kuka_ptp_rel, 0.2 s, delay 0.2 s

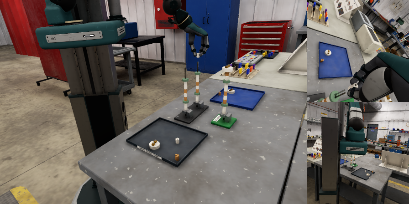R joints -96 39 117 -13 -1, -13 533 288, 1 1 -100, -12 99 1, 6, tips 15 35 125, 22 56 125, 4 55 126. Torso joints 877. Base. Camera 899 350 473, -91 -4 -42, -1 100 -8

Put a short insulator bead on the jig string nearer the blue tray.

PTP_REL {A1 -0.01, A2 0.10, A3 0.01, A4 -0.11, A5 0.01}
GRIP(0.0)
